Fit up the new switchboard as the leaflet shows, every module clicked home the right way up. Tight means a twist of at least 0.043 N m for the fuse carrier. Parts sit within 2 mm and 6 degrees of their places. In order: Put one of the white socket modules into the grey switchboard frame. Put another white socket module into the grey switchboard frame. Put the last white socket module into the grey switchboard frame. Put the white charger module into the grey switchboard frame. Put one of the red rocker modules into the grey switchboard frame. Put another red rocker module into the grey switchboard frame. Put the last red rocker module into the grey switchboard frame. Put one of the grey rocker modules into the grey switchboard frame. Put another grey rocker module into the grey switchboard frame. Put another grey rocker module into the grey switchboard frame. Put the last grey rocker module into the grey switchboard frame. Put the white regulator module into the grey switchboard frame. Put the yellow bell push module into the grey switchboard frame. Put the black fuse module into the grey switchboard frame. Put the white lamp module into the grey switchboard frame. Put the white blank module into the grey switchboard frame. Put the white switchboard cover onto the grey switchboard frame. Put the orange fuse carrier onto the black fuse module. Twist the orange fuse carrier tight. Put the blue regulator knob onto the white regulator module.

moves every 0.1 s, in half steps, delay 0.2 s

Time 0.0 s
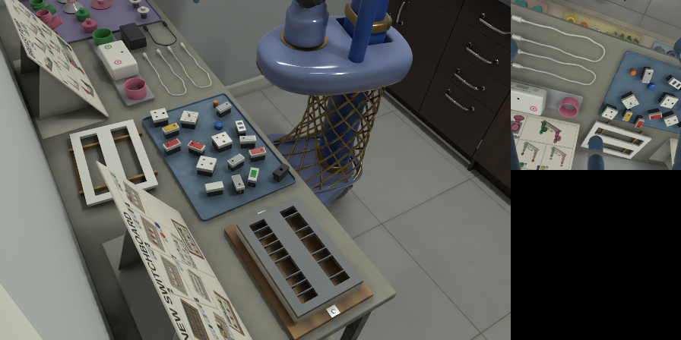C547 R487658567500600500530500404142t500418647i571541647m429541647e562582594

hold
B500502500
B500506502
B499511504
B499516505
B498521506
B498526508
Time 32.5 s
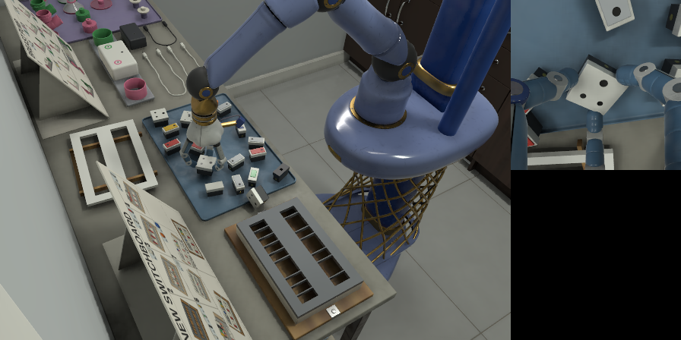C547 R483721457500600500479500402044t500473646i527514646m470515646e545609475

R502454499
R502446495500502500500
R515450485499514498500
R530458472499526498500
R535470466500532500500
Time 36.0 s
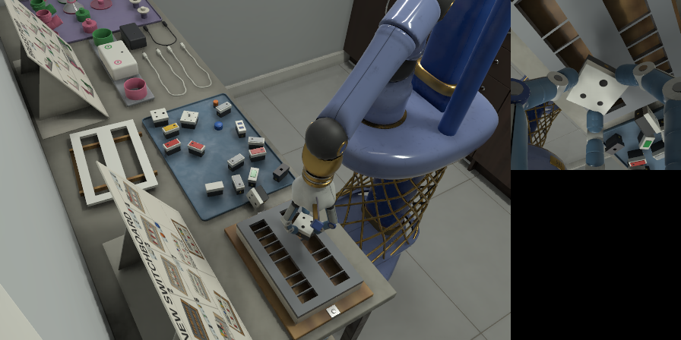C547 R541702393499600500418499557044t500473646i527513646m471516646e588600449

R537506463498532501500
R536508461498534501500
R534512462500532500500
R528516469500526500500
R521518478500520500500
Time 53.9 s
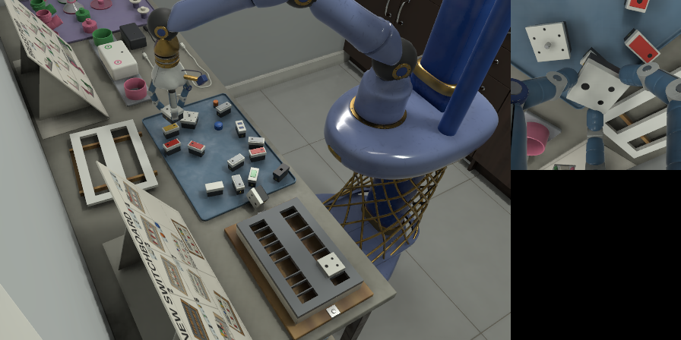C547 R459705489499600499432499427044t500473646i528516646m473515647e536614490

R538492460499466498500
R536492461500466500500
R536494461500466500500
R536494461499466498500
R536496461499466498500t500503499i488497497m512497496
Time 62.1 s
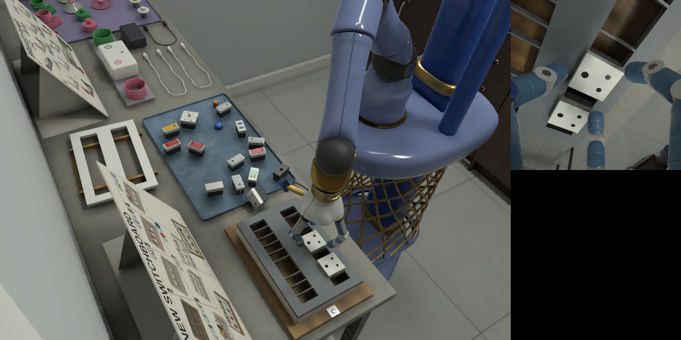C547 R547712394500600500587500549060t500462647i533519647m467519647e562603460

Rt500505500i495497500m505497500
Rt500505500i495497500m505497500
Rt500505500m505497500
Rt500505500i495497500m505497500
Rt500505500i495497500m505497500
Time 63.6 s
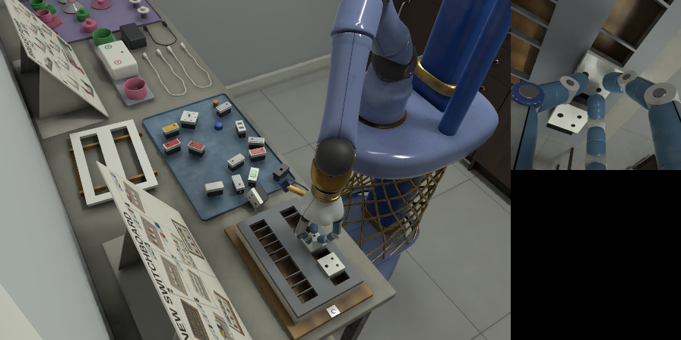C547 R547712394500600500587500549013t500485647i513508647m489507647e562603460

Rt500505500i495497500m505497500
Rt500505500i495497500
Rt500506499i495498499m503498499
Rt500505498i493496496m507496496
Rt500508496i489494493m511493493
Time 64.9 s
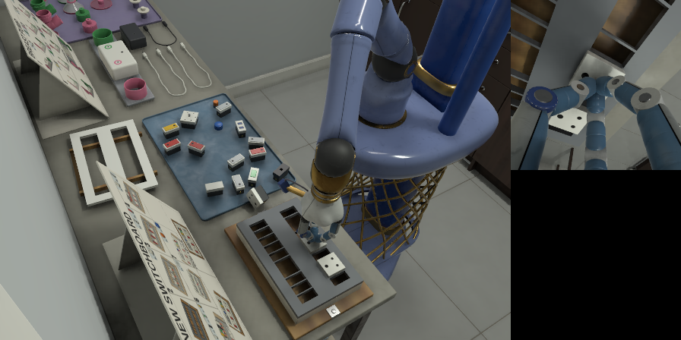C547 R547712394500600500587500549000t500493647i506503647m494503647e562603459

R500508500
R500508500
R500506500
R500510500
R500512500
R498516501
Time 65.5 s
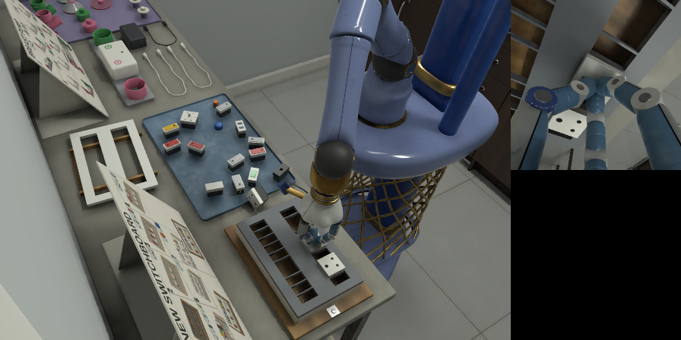C547 R547714394500600500587500549000t500493647i506503647m494503647e561604459

R499500498
R500500500
hold
hold
hold
hold
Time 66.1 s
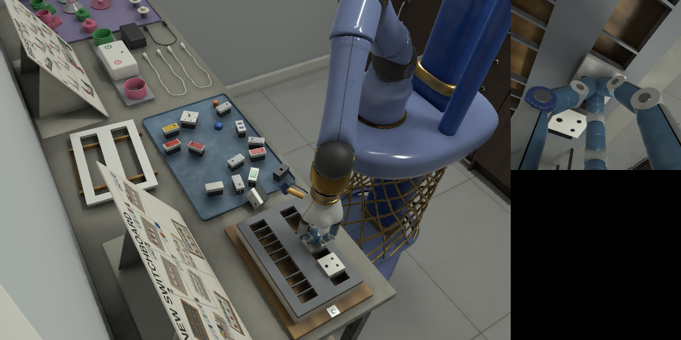C547 R547713394500600500587500549000t500493647i506503647m494503647e561604459

R498492501
R497482503m512494493
R489478515500498500500t500505497i493496495m508496495
R482478529t500502498i497499497m503499497
R474482541500498500500t500494500i505504499m494504499
R473490548500496500500t500499500i501501500m498501500
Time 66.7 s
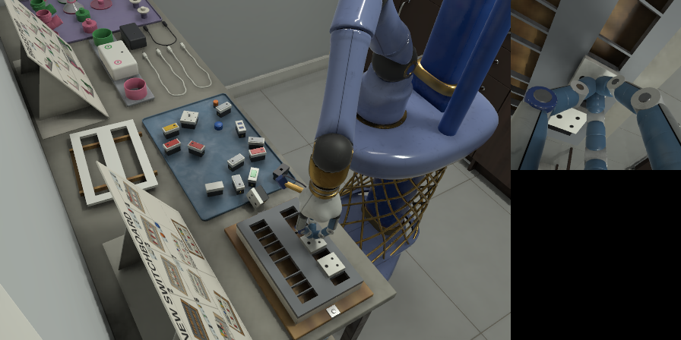C547 R545710396500600500587500550000t500492647i506503647m494503647e562602461

R471494549502496499500t500494500i505503500m494503500
R469494545502496499500t500498500i503501500m497502500
R469496545500496500500t500492500i507504500m493504500
R468496548501496502500t500498500i502501500m498501500
R468498548501496502500t500494500i506504500m494503500
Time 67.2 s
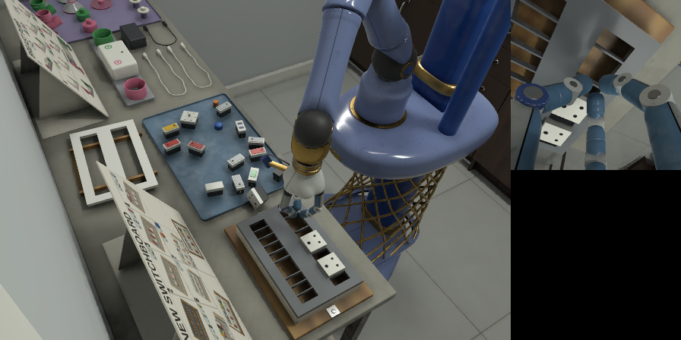C547 R537707409501600500585500553009t500487647i511506646m489506646e561598470

R468500548502496499500t500491500i509505500m491505500
R467500546502496499500t500485500i513508500m487508500
R467502546500496500500t500483500i516509500m485509500
R467506546500496500500t500482500i517510500m484510500
R467508546500496500500t500486500i513508500m487508500
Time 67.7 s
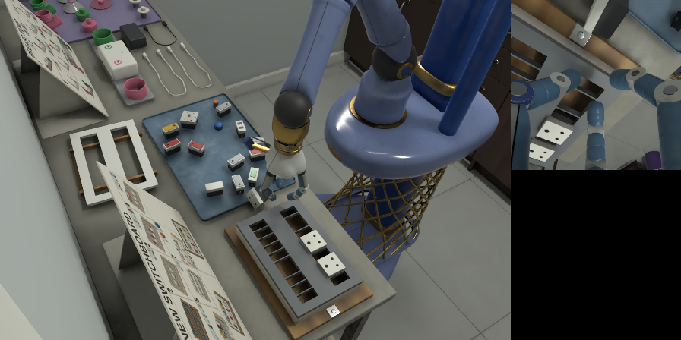C547 R528707423500600500583500556036t500473647i522513647m477513647e560596478

R475510539
R482510529503498501500
R488512518
R495512509i501500500
hold
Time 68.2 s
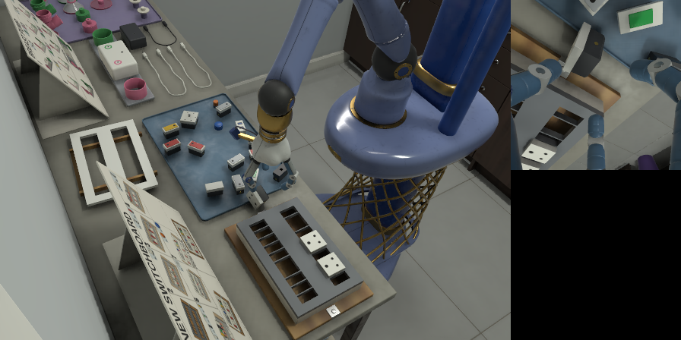C547 R521710433500600501581500559070t500456647i537522647m463522647e558596484

hold
hold
R499502498
R497506497497500499500
R497508497
R499510498
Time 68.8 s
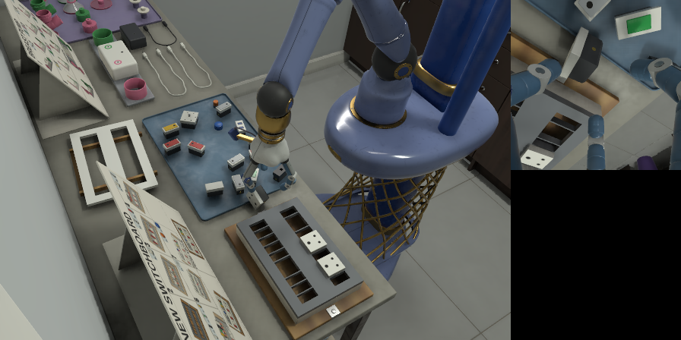C547 R521711433500600501581500559071t500456647i538522647m463522647e557596484

R499512498
R499512498
R499510498
R500510500
R500510500
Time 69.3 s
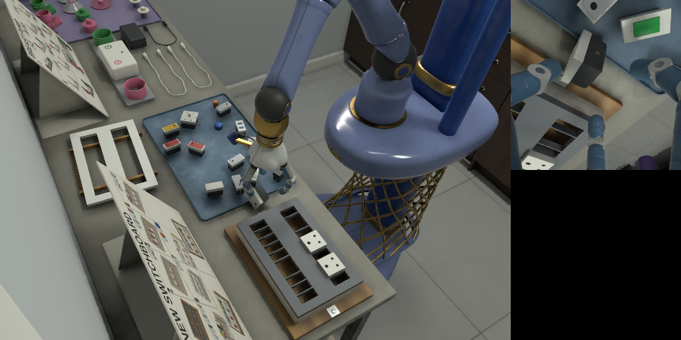C547 R520714433501600500581500559071t500456647i538522647m463522647e555598483

R500510500
R502510499
R503510501
R501510502
R501508502
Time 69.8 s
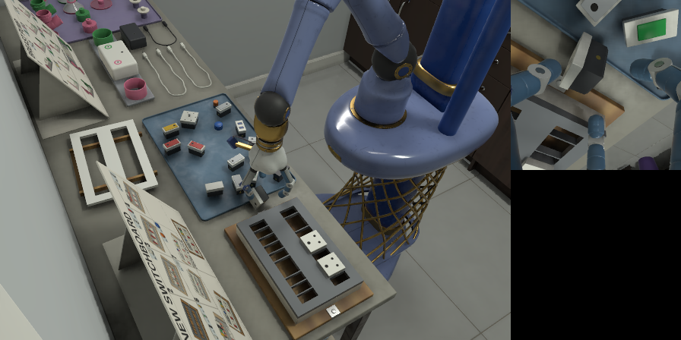C547 R520717433500600500581500559071t500456647i538522647m463522647e554599482

hold
R503500503
R504500505
R503498503
R503496503
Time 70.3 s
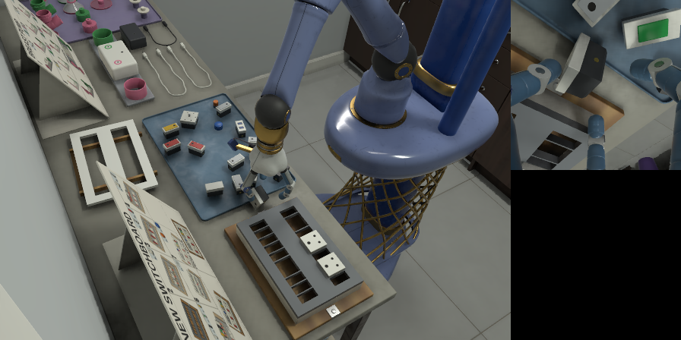C547 R521719433500600500581500559071t500456647i538522647m463522647e553600482

R505496502
R508496503
R508494503
R508494503
R508496503
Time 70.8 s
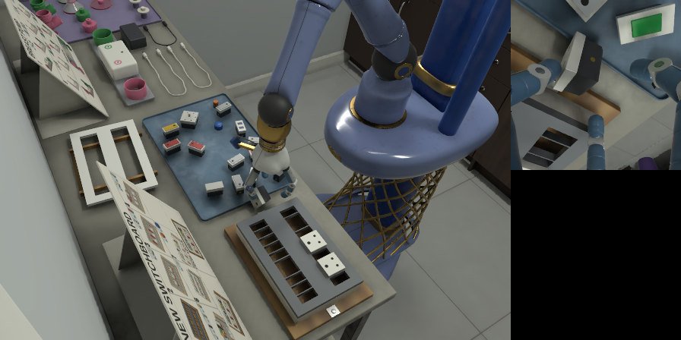C547 R522718434500600500581500559071t500456647i538522647m463522647e555598482

R506496504
R506496504
R509496505
R509498505
R509498505
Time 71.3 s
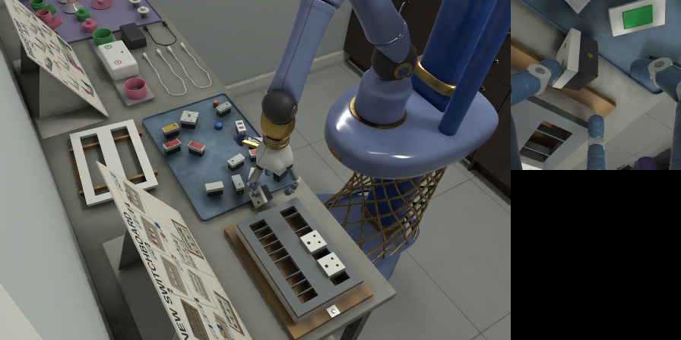C547 R524717435500600500581500559071t500456647i538522647m463522647e556597483

R506498504
R506498504
R507498506
R509500505
R508500503
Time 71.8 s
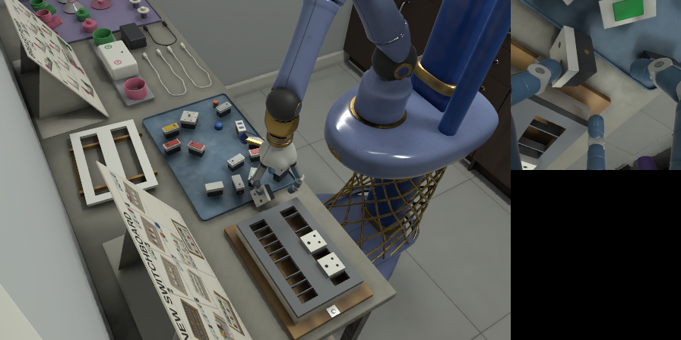C547 R526717436500600500581500559071t500456647i538522647m463522647e558596484

R506498504
R505498507
R507498506
R506500504
R506500504
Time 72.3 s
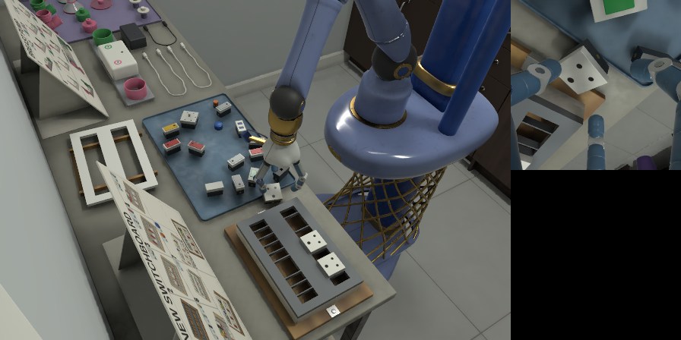C547 R528716438500600500581500559071t500456647i538522647m463522647e559595485

R507500506
R507502506
hold
hold
R500488500
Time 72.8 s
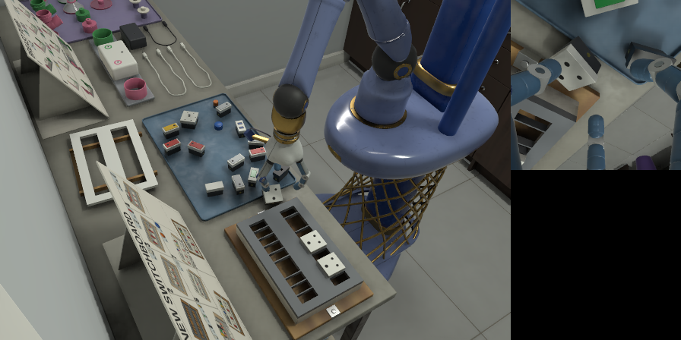C547 R530717439500600500581500559071t500456647i538522647m463522647e561594485

R500476500t500501500i499500500m501499500
R500474500499508503500t500505499i495497499m505497499
R499480498499518503500t500502500i498499500m502499500
R498484496497526503500t500503500i496498500m504498500
R497488497498530505500t500500501i500500501m500500501
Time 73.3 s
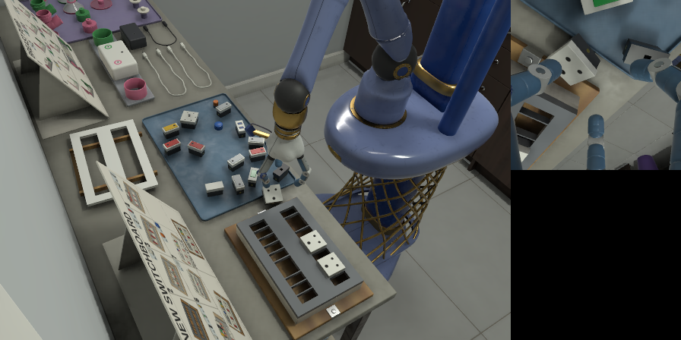C547 R530713439499600499583501556069t500457647i537521646m464521646e564592486

R497492497498530505500t500504499i496497499m504497499
R498494496498528505500t500501500i500499500m500499500
R499496498500528504500t500501500
R498496496500530504500i500501500m500500501
R497496497500530504500t500504499i495498499m505498499
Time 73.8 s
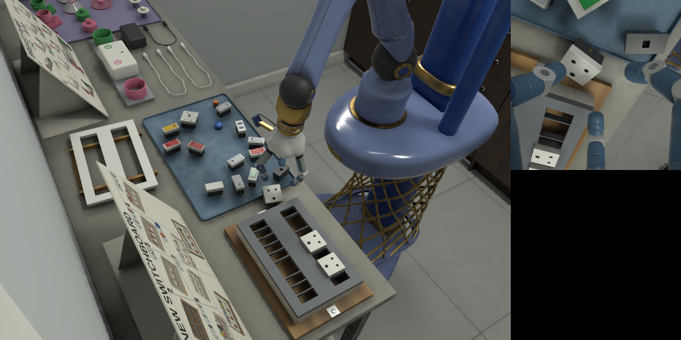C547 R530710438495600498594506532060t500461646i533519646m467519646e568590485

R497496497500528504500t500501500i500501500m501500500
R498496496500528506500i500500501
R497498497500530506500i502501501
R497498497500530506500
R497498497500530506500
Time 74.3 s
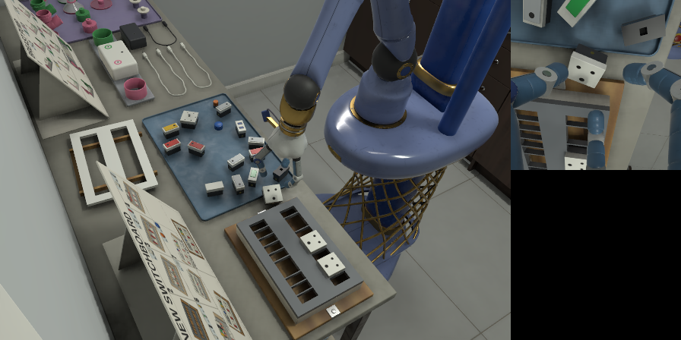C547 R529709437490599500599510504058t500463646i532519646m469518646e571589483

R498498496502528506500
R498500496502528504500
R498500494502530504500
R498500496502528506500
R498500496502528506500
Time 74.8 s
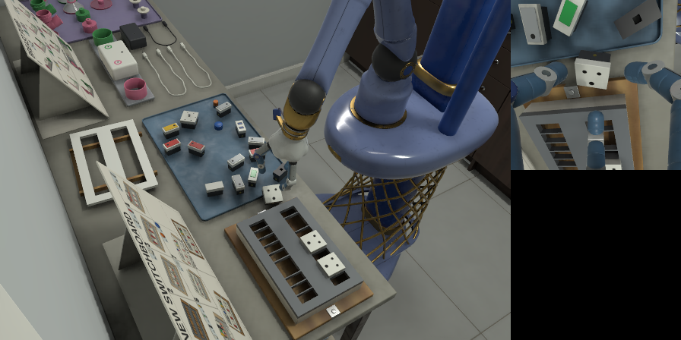C547 R528709436485599504596515476059t500462647i533519647m468519646e572590480

R498500496502530506500
R497502497502530506500
R497502497504528505500
R497502497503528503500
R496502495503530503500
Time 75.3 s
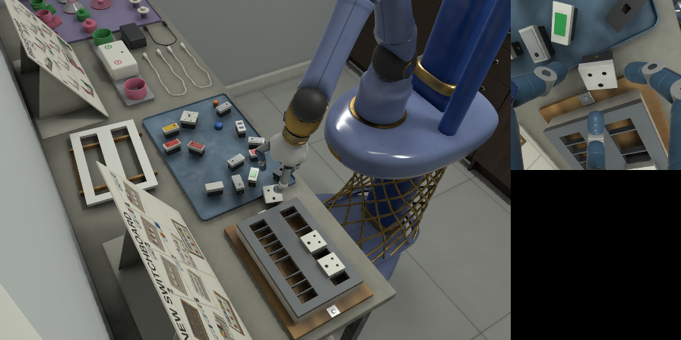C547 R527709435482598511584521450059t500462647i533519647m468519646e573591475

R496502495504530505500
R496502495504528505500
R498504496503528503500
R497506497503530503500
R496506495505530502500
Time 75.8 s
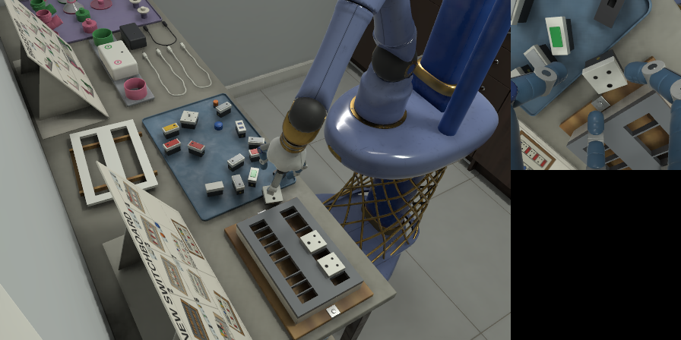C547 R526709434483597520566526430059t500462647i533519647m468519646e571593470

R496506495505528502500
R497508497505528502500
R497510497505528502500
R497512497503524503500e496514476
R499512498503518501500
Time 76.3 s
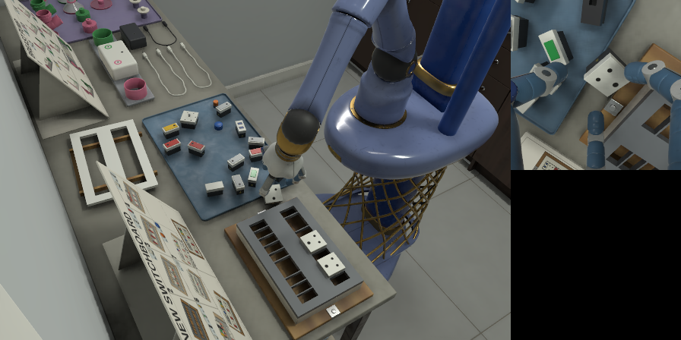C547 R526711433488595528543530415059t500462647i533519647m468519646e568597464

R499514498503512501500
R497514499
R500508500500502500500
hold
hold
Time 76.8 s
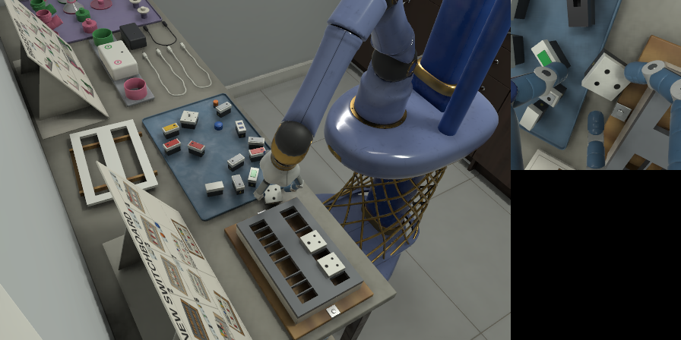C547 R525715433492594533529534410059t500462647i533519647m468519646e567600460

R500500500
hold
R501504502
R501508502499500498500
R499510503
R499510503
R500510504
